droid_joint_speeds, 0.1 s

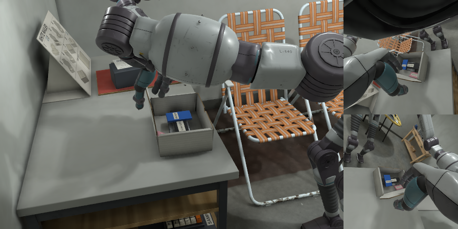R joints 107 37 -82 71 123 -84 -104, 806 -141 1021, 20 18 -96, -65 76 1, 60, tips 21 18 153, 30 98 155, 5 98 154. L joints 95 24 -53 58 100 -106 -111, 835 126 1014, 15 -21 -97, 78 63 -1, 60, tips 21 -18 154, 30 -98 155, 6 -98 155. Torso joints 469. Base. Camera 956 1006 1470, -17 -85 -50, -97 23 -6

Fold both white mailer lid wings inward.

[-0.10, 0.02, -0.08, 0.03, -0.01, 0.26, 0.15, 0.50, 0.000, 0.000, 0.000, 0.000, 0.000, 0.000, 0.000, 0.000, 0.000, -0.11, 0.07, -0.05, 0.10, 0.00, 0.27, 0.19, 0.49, 0.000, 0.000, 0.000, 0.000, 0.000, 0.000, 0.000, 0.000, 0.000, 0.002, 0.000, 0.000, 0.00]
